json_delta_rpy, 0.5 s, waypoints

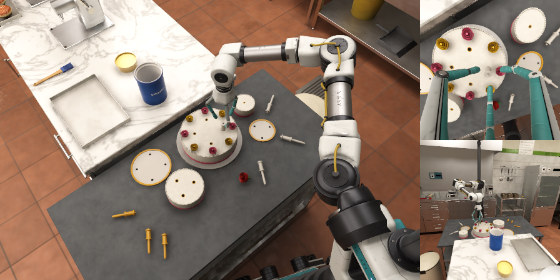R 163 -702 151, -1 -1 -100, -83 55 1, 56, tips 0 -34 199, 30 17 199, -29 17 200. Base. Camera 398 22 1258, -12 -50 -86, -96 28 -3

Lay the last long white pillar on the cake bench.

{"arm": {"position": {"x": 2.9, "y": 2.0, "z": -6.6}, "rotation": {"roll": 0.2, "pitch": -0.6, "yaw": -0.2}, "grip": 0.31, "thumb": {"thumb_x": 0.0, "thumb_y": 1.5, "thumb_z": 0.0}, "index": {"index_x": -1.0, "index_y": -0.4, "index_z": 0.0}, "middle": {"middle_x": 1.0, "middle_y": -1.0, "middle_z": 0.0}}, "base": {"forward": 0.2, "left": 0.0, "turn_left": 0.0}}
